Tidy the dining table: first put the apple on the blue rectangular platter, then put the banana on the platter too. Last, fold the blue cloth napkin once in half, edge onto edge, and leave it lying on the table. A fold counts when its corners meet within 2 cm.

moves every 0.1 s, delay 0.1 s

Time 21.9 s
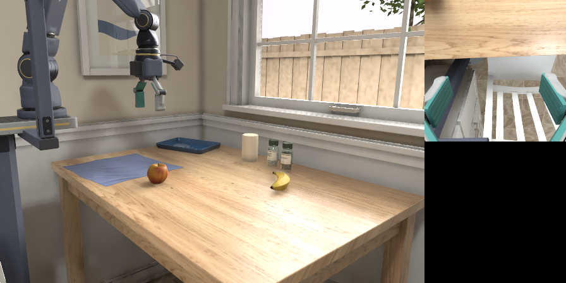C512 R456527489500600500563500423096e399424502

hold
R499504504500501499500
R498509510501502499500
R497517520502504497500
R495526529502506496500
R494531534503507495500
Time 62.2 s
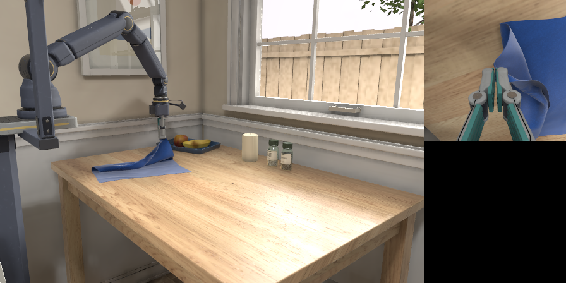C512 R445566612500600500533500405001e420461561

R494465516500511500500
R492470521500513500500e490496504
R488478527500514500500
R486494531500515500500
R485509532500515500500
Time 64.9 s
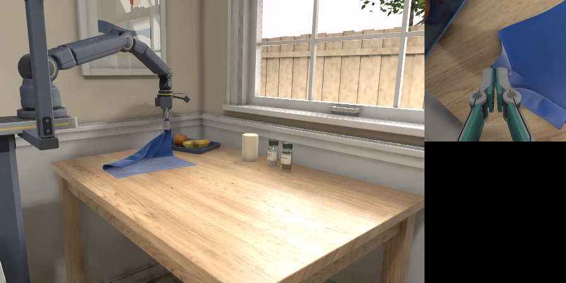C512 R450562631500600500528500404001e417476571

R530506466500472500500
R528510465499472500500
R525514463499473500500
R522516463500473500500e522498474
R521519465500473500500
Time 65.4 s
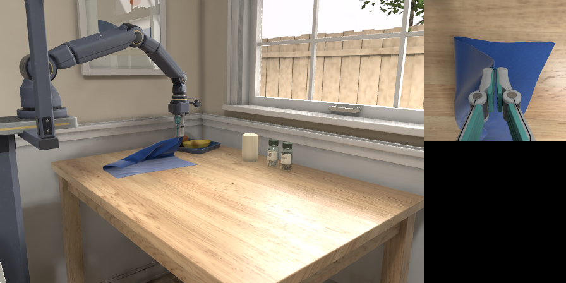C512 R465567612500600500572500431001e429473559

R521524467500473500500
R519528471500473500500
R516529476500475499500
R512525483500481499500
R508517490500487500500
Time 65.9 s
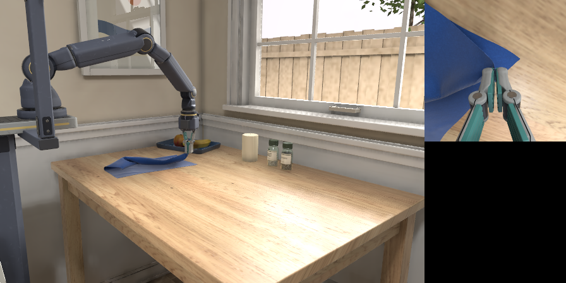C512 R475581596500600500596500473001e440478548

R504508495
hold
R500500500
R500500501500499500500
hold
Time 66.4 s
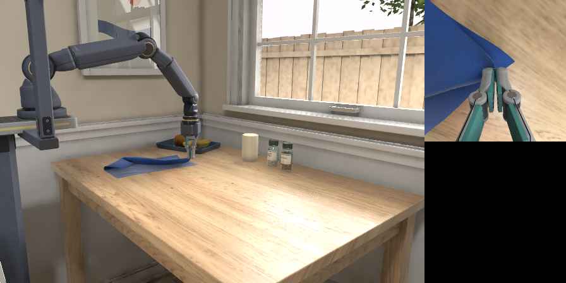C512 R477585594500600500598500481001e442482547

hold
R505502499
R509505498
R511507498
R512507499500501499500
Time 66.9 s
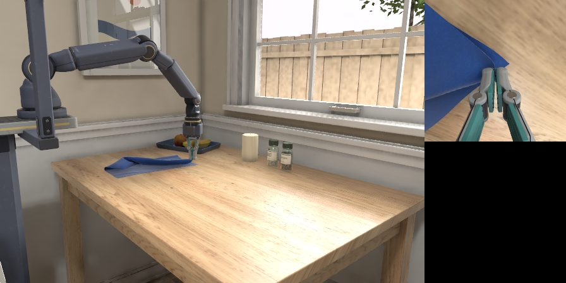C512 R480586594500600500598500482001e442484547

R509508499
R504508499500500500518
hold
R500501500
hold
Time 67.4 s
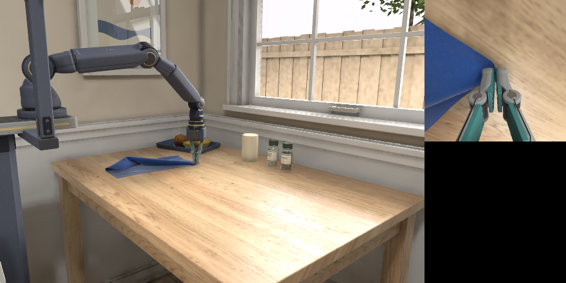C512 R483589593500600500598500481001e443489547

hold
hold
hold
hold
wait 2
R500492500500501500500
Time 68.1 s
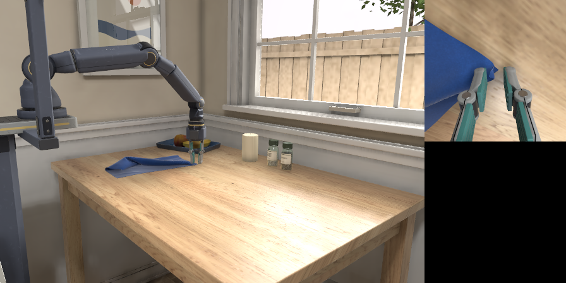C512 R483589593500600500598500481020e443489547

R499482500500502500503
R493473497500503500503
R483469494500504500500
R470477491500504500500
R459488488500504500500
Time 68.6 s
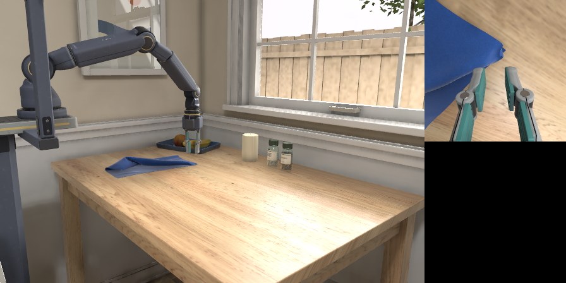C512 R477577592501600500597499476023e442478545

R453494486499505500500
R452496485499505501500
R453496485500504501500
R453496485500504501503
R452496485500504501500e480478503
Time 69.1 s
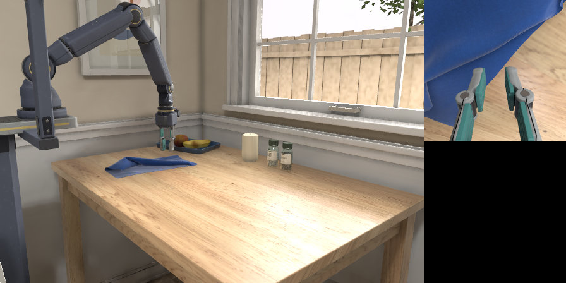C512 R452574583501600500595499468023e432458544

R453496485499504501504e478480505
R453498485499504500500e476483509
R453502485500504500505e475486513
R456507486500504501500e475493518
R462511488499504501500e477499521
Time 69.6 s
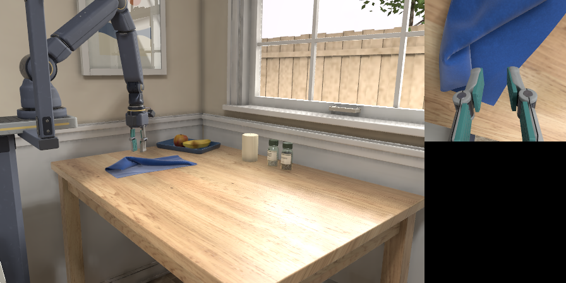C512 R426574575501600500592499460028e419448549

R472511491499503501500
R482509494500502500500
R491505497500501500500
hold
hold
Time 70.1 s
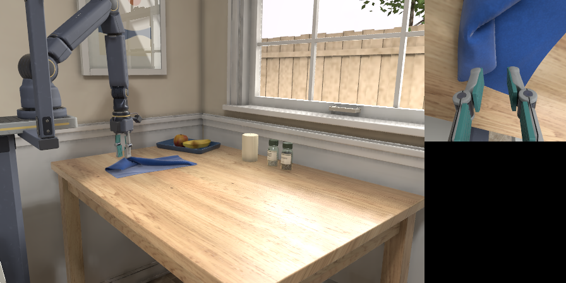C512 R415578571501600500590499456028e410448558

hold
R500507500
R500515500
R500519499
R500519499500500501500
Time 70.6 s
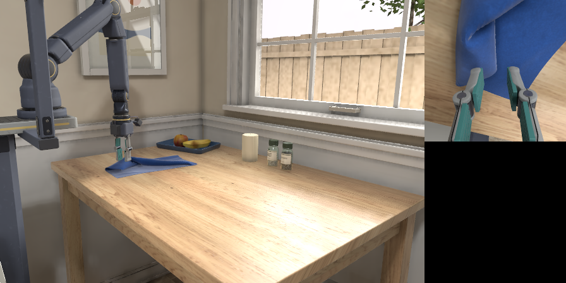C512 R415583571500600500590500456028e410451560

R500515500
R501511500
R500509500
R500508500
R500505500
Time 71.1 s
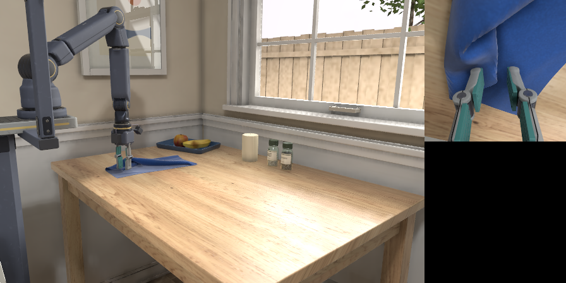C512 R415590571499600500590500457028e412458565

hold
hold
R500500500500500500472
hold
hold
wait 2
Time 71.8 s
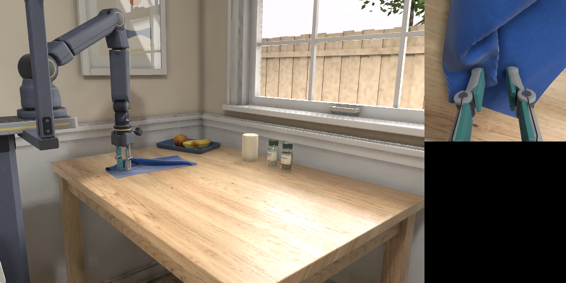C512 R415591571499600500590500457022e412460566

hold
hold
hold
hold
hold
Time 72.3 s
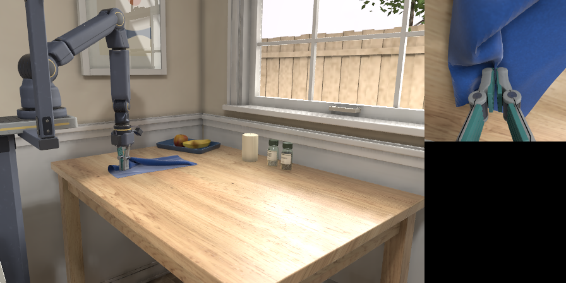C512 R415591571499600500590500457002e412459566

hold
hold
R500492500
R499482501
R499476503
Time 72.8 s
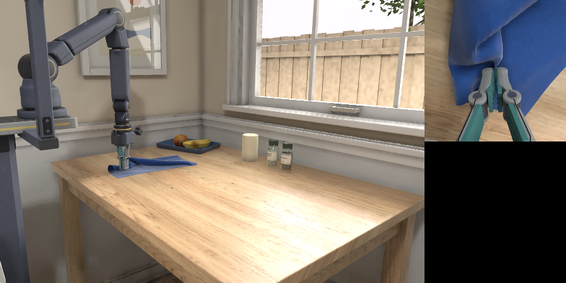C512 R415589571500600500590500456001e412458565

R500473503
R499472503
R499472502
R499472503
R500473503
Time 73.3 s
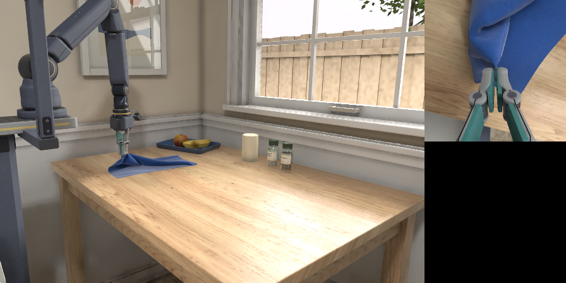C512 R415574573500600500590500456001e410445554

R500476502
R499481502
R499490501
hold
hold
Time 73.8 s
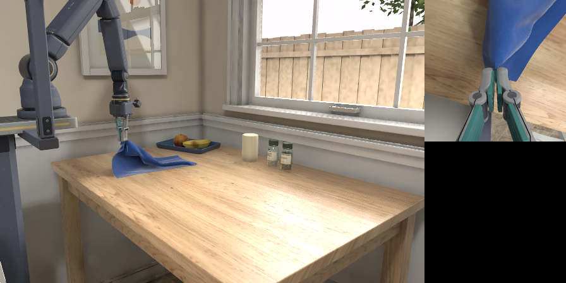C512 R414563574500600500590500457001e408438545

hold
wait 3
R502495495500502500500
R504490490500504500500
R507488485500506500500
R509489481500508500500
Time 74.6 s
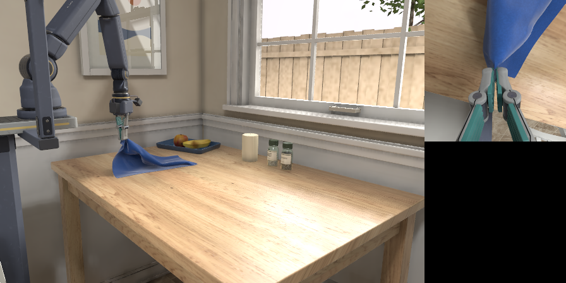C512 R415561572500600500589500454001e407436543

R510493479500509500500
R511496478500508500500
R512499478500508500500
R512502479500507500500
R510503482500506500500
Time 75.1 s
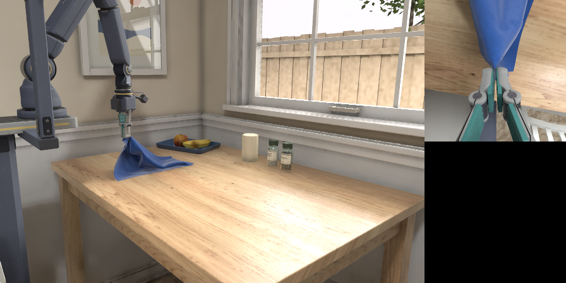C512 R421558560500600500581501441001e408432534

R508503486500505500500
R504502493
R501501498499501499500
hold
hold
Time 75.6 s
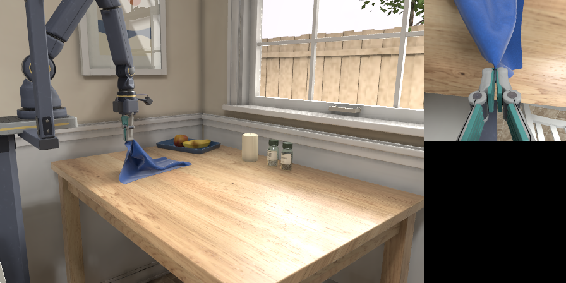C512 R424559554500600500576500435001e410432532

hold
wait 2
R494503506
R488506513
R483508519
R480510523
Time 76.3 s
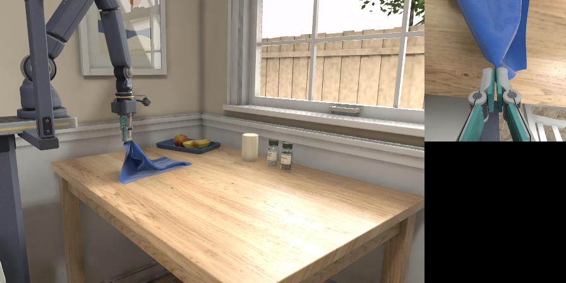C512 R422560557500600500576500435001e409433535

R478513524
R479514524
R480516523
R480519521
R481521520
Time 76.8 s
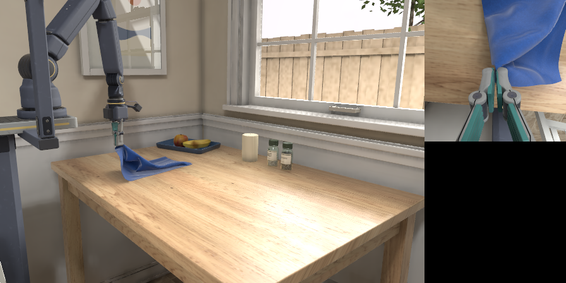C512 R410568570500600500576499435001e403439551

R483522519
R484523518
R485523515
R489520511
R493517507
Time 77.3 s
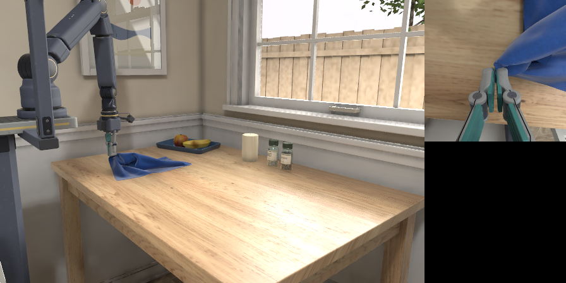C512 R401580580500600500576500435001e397450566

R496515505
R498513503
R499507502
hold
R500500500
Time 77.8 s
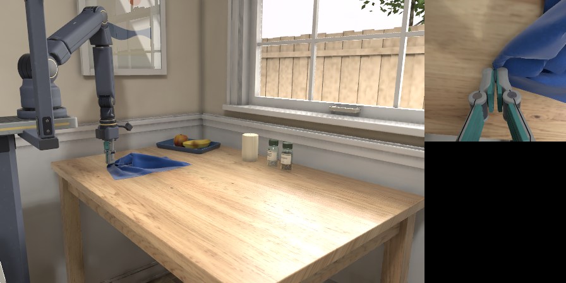C512 R399588582500600500576500435001e396457572

hold
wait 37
R500500500500500500518
hold
hold
hold
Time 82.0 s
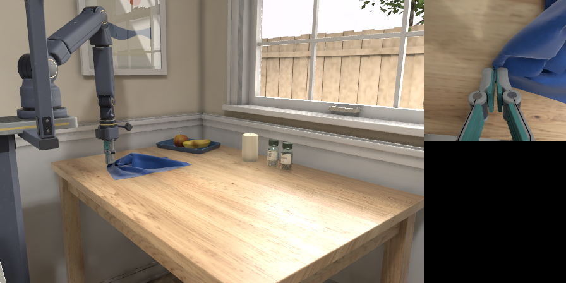C512 R399588582500600500576500435002e396457572

hold
hold
hold
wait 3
R500494500500503500500
R500486500500506500503
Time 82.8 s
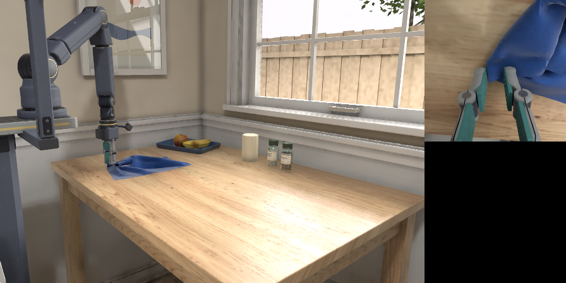C512 R399588582500600500576500435020e396457572

R502479498500510500500
R506477496500513500504
R514482490500515501500
R522491485500516501506
R526498482500515500500
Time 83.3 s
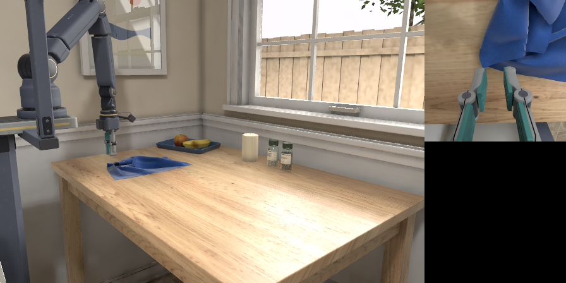C512 R402578580500600500561500421021e398448564

R525501482500514500500
R520501486500510500500
R513501490500507500500
R506501495
hold
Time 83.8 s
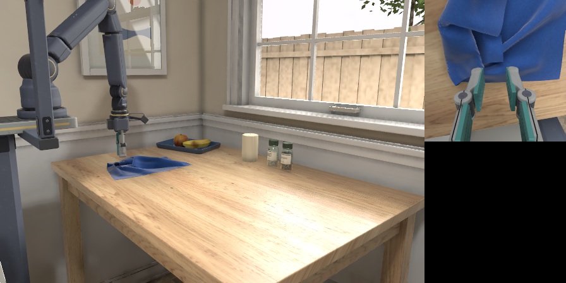C512 R413577572499600501542501409026e407447558

R501500500
hold
R500500500
R500501499502501500500
R500501498505503501500
R500502496509505502500
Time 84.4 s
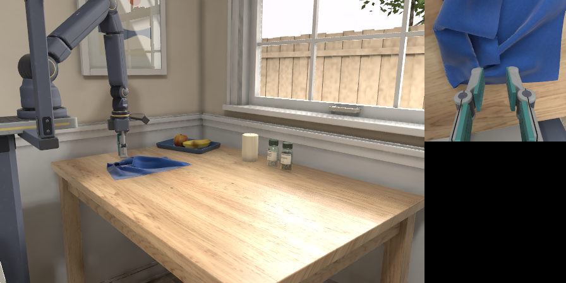C512 R414578571499600503540503409026e408447558

R500502495512506503500
R499502494514507504500
R500502494515508504500e535509471
R500502494515508504500e534512471
R500502494515507504500e535516468
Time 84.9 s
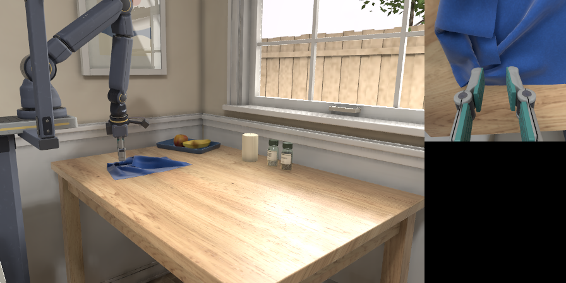C512 R414579569495596527528527408026e423450546

R500502493515508504500e535520465
R500502494515508504500e533523464
R500503495514507504500e530526463
R500503496514507504500e526528464
R500504498511506503500e520526473
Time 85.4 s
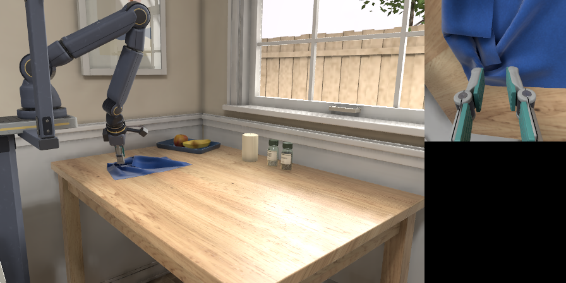C512 R414580565495585553512553416026e441461528

R500507500507504502500
R500510504
R499511507501500500500
R499510508
R499509507
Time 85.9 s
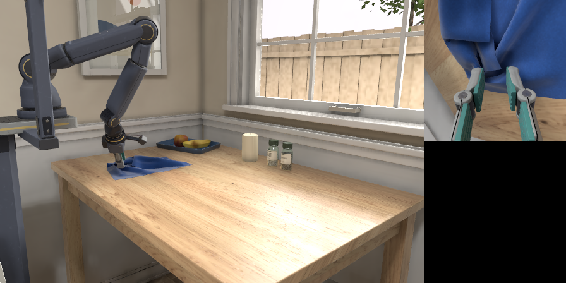C512 R414585567496579561506561421026e448472522

R499508506
R500507506
R500504503
hold
hold
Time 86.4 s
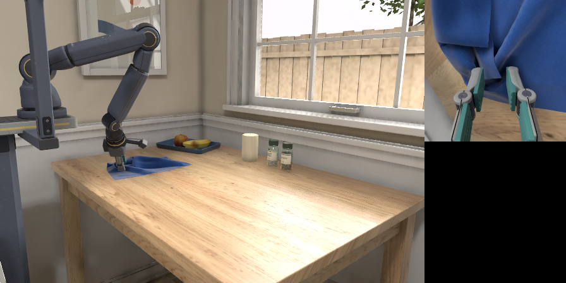C512 R414588570495579561506561421026e449477525

R500500500
hold
R501500502
R502500503500500500474
hold
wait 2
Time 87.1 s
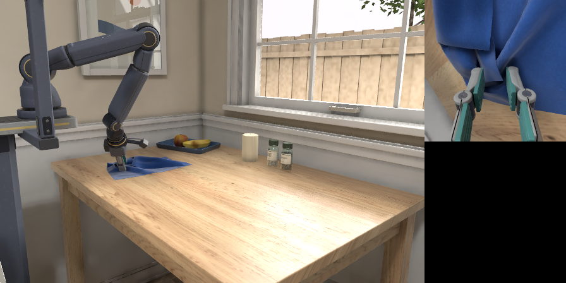C512 R414588571496579561506561421025e449476526

hold
hold
hold
hold
hold
